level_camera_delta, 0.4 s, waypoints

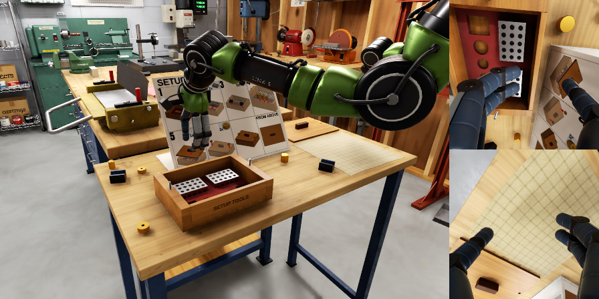R 481 334 990, -3 99 -13, -21 -13 -97, 80, tips 0 -49 145, 12 48 147, -12 48 147. L -74 293 683, -1 100 1, -51 -1 86, 54, tips 0 58 146, 12 -13 147, -12 -13 146. Base. Camera 427, 0 41 91, 100 0 0

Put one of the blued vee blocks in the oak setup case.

R501500501500500500501t500499500i500500500m500500500 L501499501500500500499t500500499i500500500m500500500 B490537481
